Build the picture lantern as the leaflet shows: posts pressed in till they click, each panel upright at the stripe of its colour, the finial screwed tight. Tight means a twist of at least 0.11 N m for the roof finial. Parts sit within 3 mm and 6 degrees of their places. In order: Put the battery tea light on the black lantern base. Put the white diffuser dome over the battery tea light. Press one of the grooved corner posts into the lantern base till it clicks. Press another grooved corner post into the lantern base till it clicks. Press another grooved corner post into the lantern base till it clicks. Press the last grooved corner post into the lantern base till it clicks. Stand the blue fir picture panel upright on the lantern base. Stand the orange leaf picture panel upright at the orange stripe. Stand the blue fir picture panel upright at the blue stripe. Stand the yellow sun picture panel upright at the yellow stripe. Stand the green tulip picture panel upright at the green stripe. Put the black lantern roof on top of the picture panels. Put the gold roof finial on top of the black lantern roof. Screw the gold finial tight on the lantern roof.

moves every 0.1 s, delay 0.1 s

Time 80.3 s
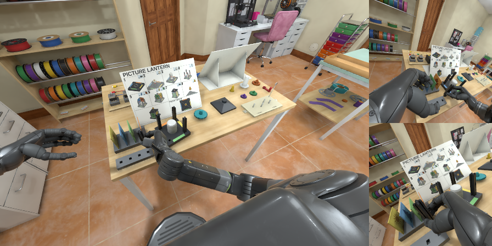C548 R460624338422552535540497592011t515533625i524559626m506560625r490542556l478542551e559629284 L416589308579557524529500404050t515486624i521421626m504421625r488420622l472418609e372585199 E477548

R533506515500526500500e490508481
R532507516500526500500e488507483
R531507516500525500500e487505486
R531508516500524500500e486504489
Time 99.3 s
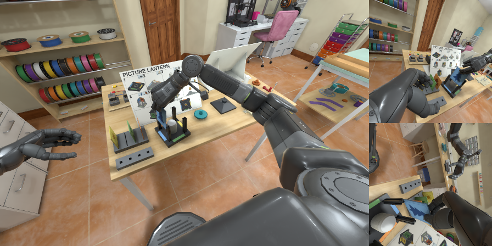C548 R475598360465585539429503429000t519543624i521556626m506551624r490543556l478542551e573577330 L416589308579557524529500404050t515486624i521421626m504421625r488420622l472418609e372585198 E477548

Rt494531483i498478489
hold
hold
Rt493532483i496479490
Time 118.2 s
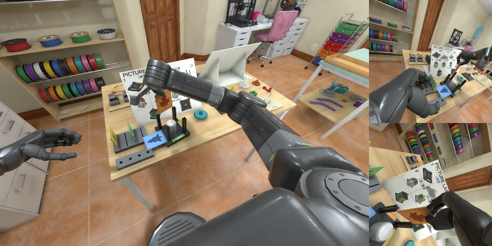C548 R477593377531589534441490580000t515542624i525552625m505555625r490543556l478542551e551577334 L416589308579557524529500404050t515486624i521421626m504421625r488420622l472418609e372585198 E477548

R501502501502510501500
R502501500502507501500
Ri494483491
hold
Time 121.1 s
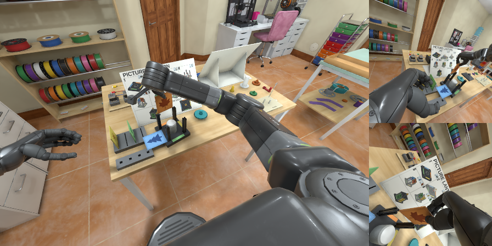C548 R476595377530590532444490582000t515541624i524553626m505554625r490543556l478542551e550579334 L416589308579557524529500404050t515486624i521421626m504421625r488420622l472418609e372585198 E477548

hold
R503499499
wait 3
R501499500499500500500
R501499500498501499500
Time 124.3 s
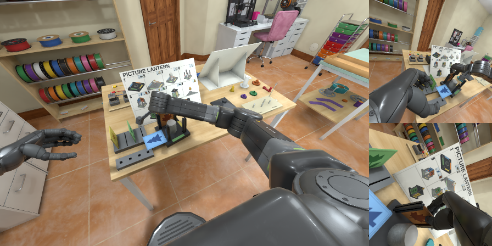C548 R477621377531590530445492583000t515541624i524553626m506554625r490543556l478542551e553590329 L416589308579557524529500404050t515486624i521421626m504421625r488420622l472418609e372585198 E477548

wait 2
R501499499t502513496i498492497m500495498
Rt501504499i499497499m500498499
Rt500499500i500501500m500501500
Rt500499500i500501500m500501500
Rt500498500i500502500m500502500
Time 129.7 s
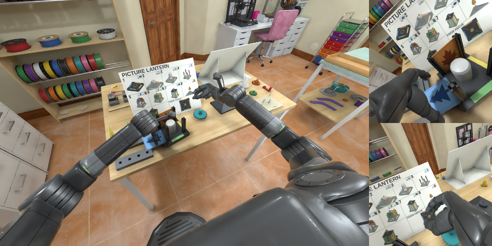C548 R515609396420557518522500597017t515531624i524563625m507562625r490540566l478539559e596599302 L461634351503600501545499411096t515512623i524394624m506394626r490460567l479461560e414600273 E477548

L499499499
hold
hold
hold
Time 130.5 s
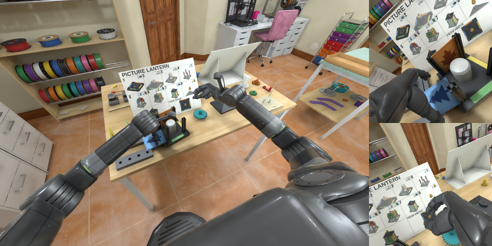C548 R515609396420557518522500597017t515531624i524563625m507562625r490540566l478539559e596599303 L461634351504600501545499411096t515512623i524394624m506394626r490460567l479461560e415600273 E477548

hold
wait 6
L500505499
L500511499
L500515499
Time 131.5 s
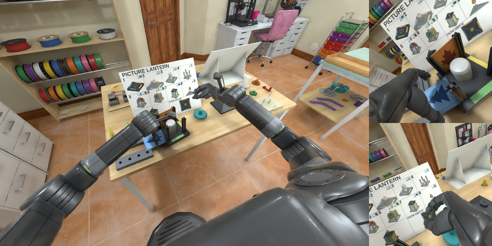C548 R515609396420557518522500597017t515531624i524563625m507562625r490540566l478539559e596599303 L461636351504600501545499411096t515512623i524394624m506394626r490460567l479461560e415601273 E477548

L500515499e501503498
L500513498
L500512498
L499511499
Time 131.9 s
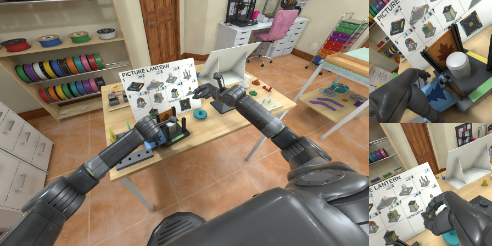C548 R515609396420557518522500597017t515531624i524563625m507562625r490540566l478539559e596599303 L462641351504600501545499411096t515512623i524394624m506394626r490460567l479461560e415602272 E477548

L499510499
hold
hold
hold
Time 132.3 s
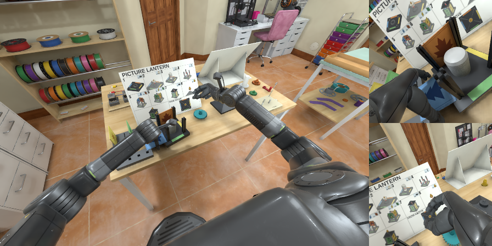C548 R515609396420557518522500597017t515531624i524563625m507562625r490540566l478539559e596599303 L462644351504600501545499411096t515512623i524394624m506394626r490460567l479461560e415603271 E477548

Lt500491502i500509502m500505500
hold
Lt500492501i500508501
Lt500496500i500504500m500504500
Lt500497500i500503500m500504500
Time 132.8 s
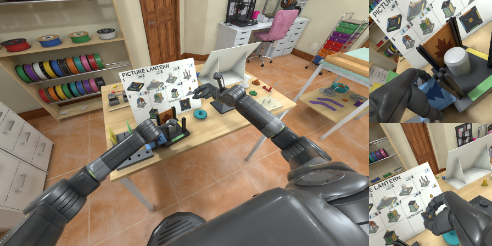C548 R515609396420557518522500597017t515531624i524563625m507562625r490540566l478539559e596599303 L462644351504600501545499411086t515503625i524403626m506399626r490460567l479461560e415603271 E477548

L500499499t500502500i500498500m500504500
Lm500505500
Lm500505500
Lm500505500
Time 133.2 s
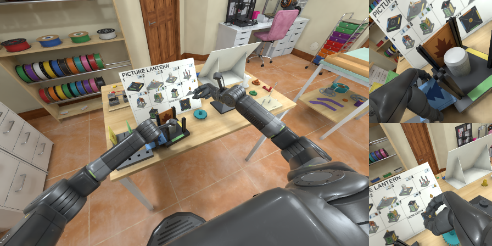C548 R515609396420557518522500597017t515531624i524563625m507562625r490540566l478539559e596599303 L462644351504600501545499411087t515505624i524401626m506405625r490460567l479461560e416603271 E477548

Lm501500500
Lt500492502i500503501m500502500r500499498l500499499
Lt500484502i500507501m500505500r500500497l500500497
Lt500481502i499508501m500509500r500500497l501500497
Lt500484501r500500497l501500497
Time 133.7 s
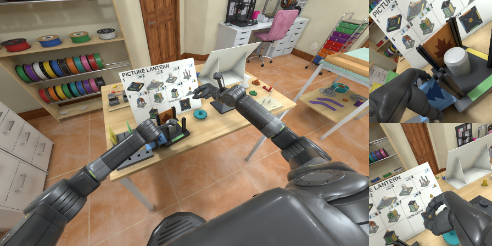C548 R515609396420557518522500597017t515531624i524563625m507562625r490540566l478539559e596599303 L462644351504600501545499411082t515502625i524404626m506405625r490460565l479461558e416603271 E477548

Li499507501m500510499r500500497l501499497
L499499498i500507501r500500497
Lr500500497l500500498
Lr500500497l500500498
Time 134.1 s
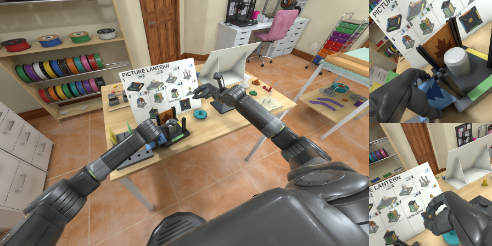C548 R515609396420557518522500597017t515531624i524563625m507562625r490540566l478539559e596599303 L462644351504600501545499411080t515501625i523405626m506407625r490460561l479460555e415603271 E477548

hold
L499499499m500507500r500499498l500499498
hold
L499498499
L498494498r499499499l500499499
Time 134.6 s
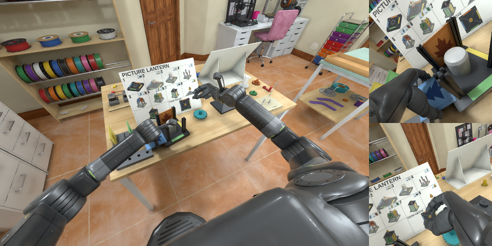C548 R515609396420557518522500597017t515531624i524563625m507562625r490540566l478539559e596599303 L461644351504600501545499411080t515501625i524405626m507407625r491459558l479459552e415603271 E477548

L497490498
L497487498
L497486498m499506500r500499499
L497485497t501484501i500509501m499506500
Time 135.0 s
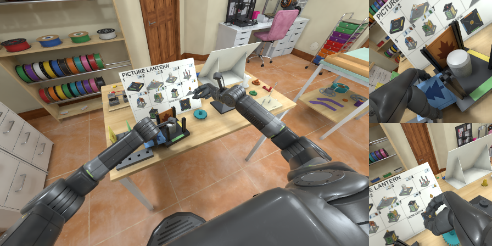C548 R515609396420557518522500597017t515531624i524563625m507562625r490540566l478539559e596599303 L461640351504600501545499411078t514500625i524404626m506410625r490459557l478459551e414602271 E477548

L497485497
L497486498i499511501r500499499
L498487498
L498491498
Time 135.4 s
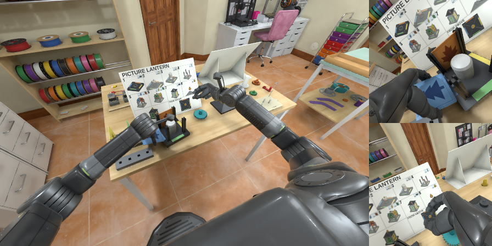C548 R515609396420557518522500597017t515531624i524563625m507562625r490540566l478539559e596599303 L460635350504600501545499411076t514500625i524404626m505412626r490457556l478459551e413601272 E477548

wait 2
L500499499
hold
R496495497500499499500i500501500 L499493499
R490490493501496496500t500505499i500499500m499498499r500500499l501500499 L498483498
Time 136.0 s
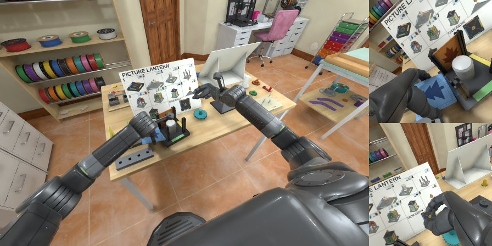C548 R515609396420557518522500598017t515531624i524563625m507562625r490540566l478539559e596599303 L460634350504600501545499411076t514500625i524404626m505412626r490457556l478459551e413600272 E477548

R481481488502492493500t500501500m500499500r500500501l501500500 L496472497e494487507
R472473483502488490500t500503499i500499500m500499500r500499500 L495465496
R465466480502485489500t501508498i499497499m500496499r500500498l500501498 L494460497499502502500
R461463478502483488500t500499500i500501500m500501500r499500500l500500501 L495459497498506506500
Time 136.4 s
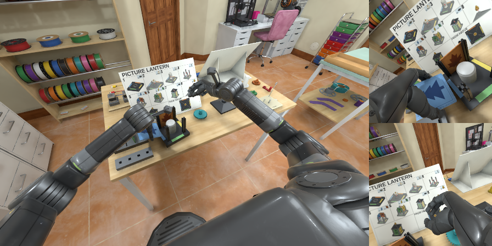C548 R505600390425566508508496600010t515536623i523562625m506560625r490540565l479539559e593595309 L458622350503600501544500410076t514500625i524404626m505412626r490457556l478459551e410595275 E477548

R461463477502483487500t500503500i500499500m500499500r500501499l500500499 L496465498497511510500
R462462477502483487500t500506498i500497499m500497499r500500497l500500498 L497475499496515513500
R461462477502483487500t501508497i499495499r500500497l501500497 L498484500495517515500
R461462477502483487500t500494502i500501501m500502501r500500502l500500502 L499490500494517516500
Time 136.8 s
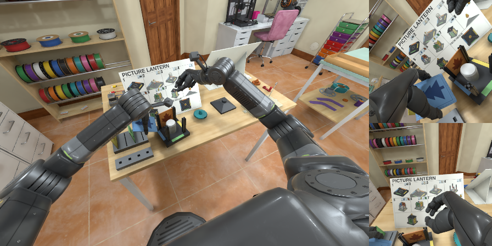C548 R491587381438578494484494599001t516542621i523558624m506557624r490540563l479539557e583588321 L456611349487599497527501404076t514500625i524404626m505413626r490457556l478459551e410586279 E477548

R460462477502483487500r500500502l500500502 L499491501494518517500
R459462476502483487500r500500502l500500502 L499492500494518517500
R459463476502484487500r500500501l500500501 L498492500495518516500
R459463475503483487500 L499492500495518516500e499480507
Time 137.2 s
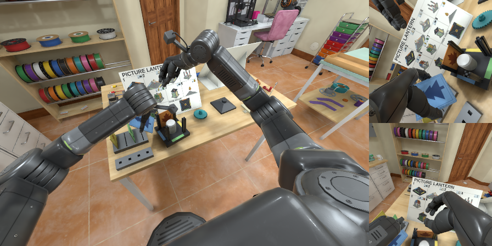C548 R476573372455588484461497592013t515533625i523561625m506561625r490540565l479539559e567576331 L455608350464593496504497400076t514500625i524404626m505413626r490457556l478459551e411580283 E477548

R458467475503483487500 L499492500495518516500
R457475475502484487500 L499493499495518516500
R461484476502486489500 L499493499495518516500
R470492481502489492500 L498493499495518516500
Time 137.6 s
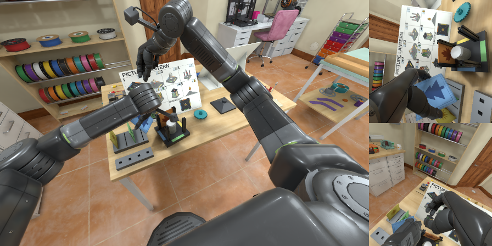C548 R460563363475594479442503581014t515533625i523561625m506561625r490540566l478539560e548564336 L454605351443582501481488403076t514500625i524404626m505413625r490457556l478459551e411573285 E477548

R482496488501493495500 L499493499495518516500
R492498494 L499493499495518516500
L499493499495518516500i498512501m501502499
L499494499494517516500
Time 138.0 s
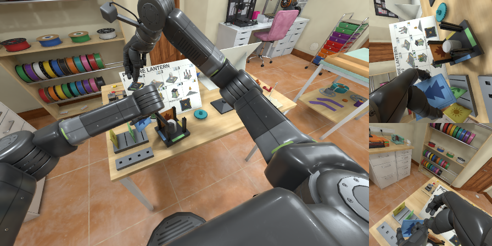C548 R456563360481596478437505578014t515533625i523561625m506561625r490540566l478539560e543561336 L453603351428568512462475411076t514500625i524404626m506413625r490457556l478459551e410568286 E477548

L498494499494517517500
L497494498495518516500
L497493498495518516500
L497493498495518516500
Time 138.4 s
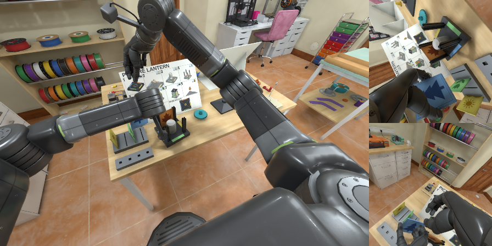C548 R456563360481596478437505578014t515533625i523561625m506561625r490540566l478539560e543561336 L452600352419552526449459424076t514500625i523405626m506413625r490457556l478459551e409563286 E477548

L497493499495517516500
L496494498494517516500
L497494498495514513500
L497495498497511510500e497489499
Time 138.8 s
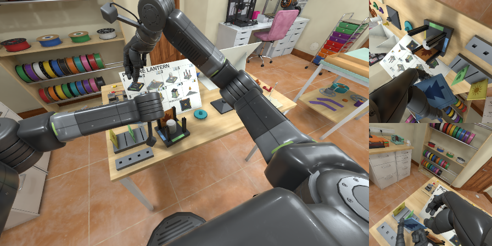C548 R456563360481596478437505578014t515533625i523561625m506561625r490540566l478539560e543561336 L451597352417537542444442440076t514500625i523405626m506413625r490457556l478459551e408558286 E477548

L498497499498507506500
L499498499
hold
L500499499500500500500
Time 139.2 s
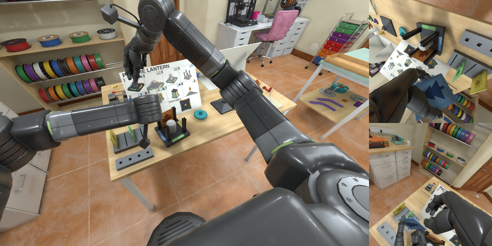C548 R456563360481596478437505578014t515533625i523561625m506561625r490540566l478539560e543562336 L450597352418533546444438445076t514500625i523405626m506413625r490457556l478459551e407556286 E477548

hold
R499500498
R498508496
R496518493501500501500
R495527492
R494530491
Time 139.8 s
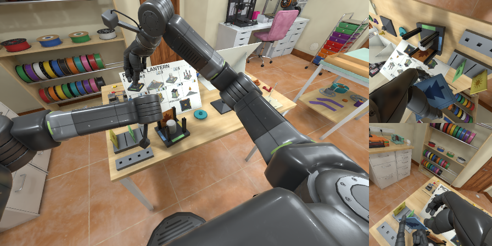C548 R455568359480596479437504578014t515533625i523561625m506561625r490540566l478539560e544566336 L450597352418533546444438445076t514500625i523405626m506413625r490457556l478459551e407556286 E477548

R494528492
R495523492
R496518494501500501500
R497515495
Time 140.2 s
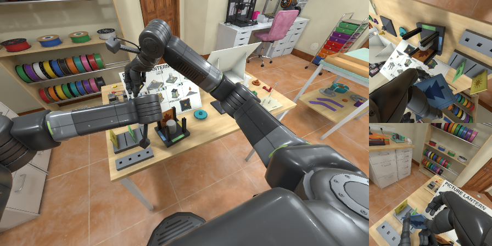C548 R453578357480596479437504578014t515533625i523561625m506561625r490540566l478539560e545573335 L450597352418533546444438445076t514500625i523405626m506413625r490457556l478459551e407556286 E477548

R497513496
R497512496t500504500i500497500m500497500e501505499
R498508496t500506500i500495500m500495500e501502500
R499504497t500506500i500495500m500495500
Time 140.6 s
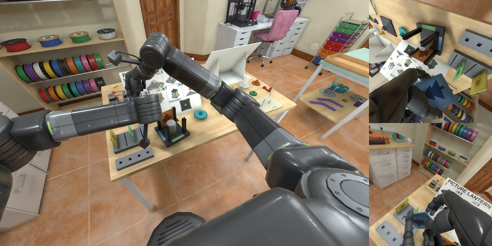C548 R452584356479596479437503578011t515534625i523560625m506560625r490540566l478539560e546575334 L450597352418533546444438445076t514500625i523405626m506413625r490457556l478459551e407556286 E477548

Rt500506500i500495500m500495500 L500498498
Rt499506500i500495500m500495500 Lt502486500i500512501m500501501
Rt499502500i500495500m500495500
Rt500508497i500497498m500497498
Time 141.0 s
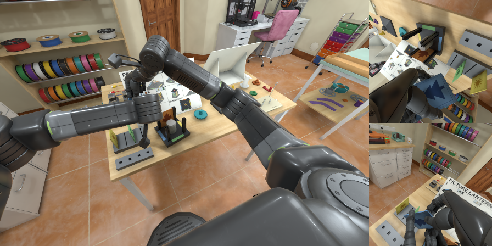C548 R451584355479596479437503578000t515539626i524554626m507555626r490540566l478539560e546575334 L450597352418533546444438445076t515500625i524405626m506413625r490457556l478459551e407556286 E477548

Rt501515494i499495497m499495496r500500497l501500497
Rt502521491i498494496m499493495
Rt502518493i498493497r500500497
Ri498492497m499491496r500500497l501501497
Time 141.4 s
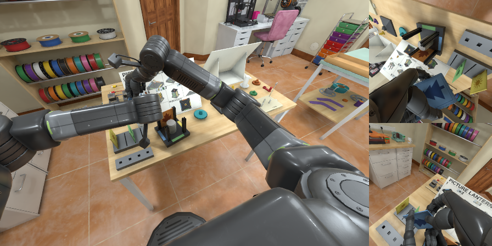C548 R451584355479596479437503578000t515542624i524554625m506555625r490540563l479539557e546575334 L450597352418533546444438445076t515500625i524405626m506413626r490457556l478459551e407556286 E477548

hold
Rr500500497 Lt501493501i499506501m500501500
Rr500500497l500500498 Lt500501500i500501500m500501500
Li500499500m500499500
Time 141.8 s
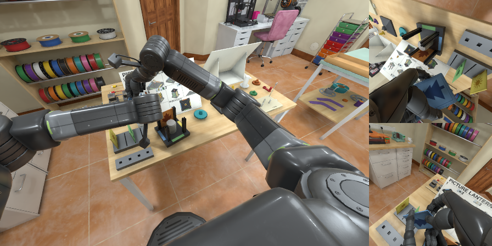C548 R451584355479596479437503578000t515542624i524554625m506555625r490540560l479540554e546575334 L450597352418533546444438445077t514501625i524405626m506413626r490457556l478459551e407556286 E477548

Rr500501497l500500498 Lt500501500i500498500m500498500
Lt500501500i500498500m500497500
Lt500502500i500498500m500496500
Rr499501499l500501499 Lt501508499i500496500m500487500r500500503l500500502
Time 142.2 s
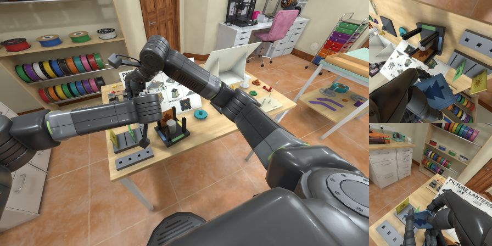C548 R451584355479596479437503578000t515542624i524554625m506555625r490541557l479540552e546575334 L450597352418533546444438445081t514503624i524402625m506411626r490457556l478459551e407556286 E477548

Lt501509499i499495500m500484500r500501504l500501503
Li499495499r500502507l501502506
Ri498491497r500502499l500501499 Li500497499
Lr500499503l500500503
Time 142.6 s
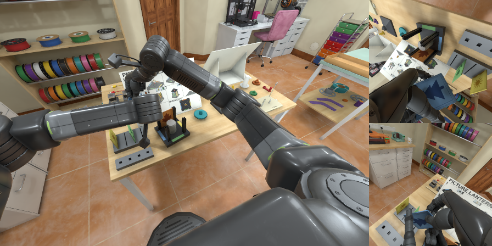C548 R451584355479596479437503578000t515542624i524554625m506554625r490542556l478541551e546575334 L450597352418533546444438445096t515512623i524396625m506395626r490459562l479460556e407556286 E477548

Li500499500r500500502l500500502
Lr500500502l500500502
hold
Lr500501501
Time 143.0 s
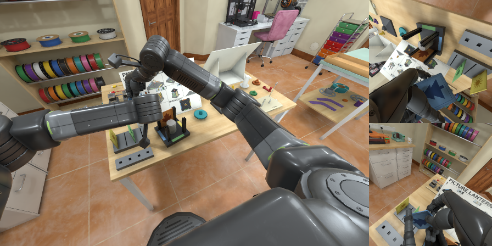C548 R451584355479596479437503578000t515541624i524554625m506554625r490543556l478542550e546575334 L450597352418533546444438445096t515512623i524395624m506394626r490460566l479460559e407556286 E477548

Lr500501501
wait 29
Rt503517493i498490496m500491495
hold
hold
hold
